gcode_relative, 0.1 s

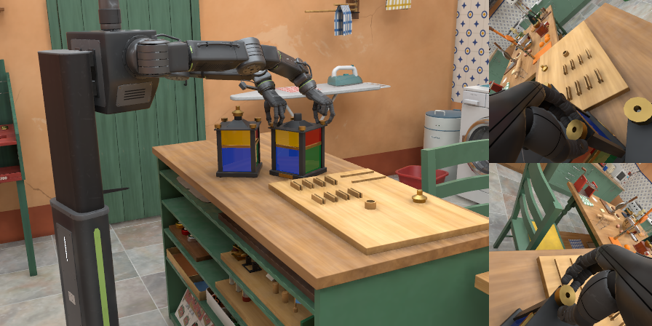R 704 -272 192, 0 0 -100, 38 -93 0, 22, tips 6 21 104, 20 56 105, 5 54 105, -8 35 47, -18 35 43. L 561 -167 192, -1 0 -100, 7 100 0, 22, tips 13 -21 105, 21 -55 105, 5 -56 105, -8 -36 47, -18 -35 43. Base. Camera -748 -1564 572, 62 74 -26, 76 -65 -3

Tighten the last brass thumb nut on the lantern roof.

T1 G91 G1 X0.0 Y0.0 Z0.0 A0.0 B0.0 C0.0 S27.1
T1 M100 (thumb) 0.2 -2.1 0.1
T1 M100 (index) -0.1 1.7 -0.1
T1 M100 (middle) 0.0 1.7 0.0
T2 G91 G1 X-0.7 Y0.0 Z-0.2 A0.0 B0.0 C0.0 S26.9
T2 M100 (thumb) -0.1 1.4 0.0
T2 M100 (index) -0.9 -1.8 0.0
